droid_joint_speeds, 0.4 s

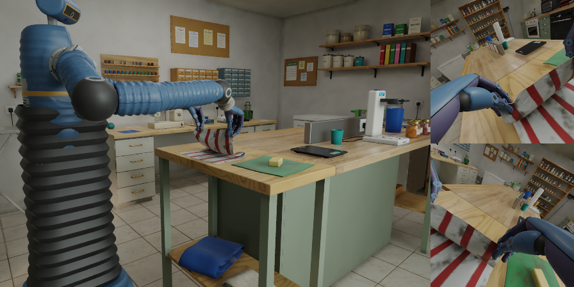R joints -46 71 45 116 87 -46 11, 526 -601 1027, 12 31 -94, 99 5 14, 0, tips 12 36 143, 18 47 144, 6 50 145, -10 39 136. L joints 74 -1 -88 106 29 -87 106, 527 -371 1027, 7 -35 -93, -99 7 -10, 0, tips 15 -38 143, 24 -49 144, 7 -50 144, -10 -44 136. Torso joints 471. Camera -319 -1562 1210, 62 77 -17, 78 -62 0

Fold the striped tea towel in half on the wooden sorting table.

[0.00, -0.01, 0.01, 0.00, 0.02, -0.02, 0.00, 1.00, 0.000, 0.000, 0.000, 0.000, 0.000, 0.000, 0.000, 0.000, 0.000, 0.000, 0.000, 0.000, 0.00, 0.00, 0.00, 0.00, 0.00, 0.01, 0.01, 1.00, 0.000, 0.003, 0.002, 0.000, -0.002, 0.002, -0.002, -0.002, 0.001, 0.000, 0.000, 0.000, -0.001]
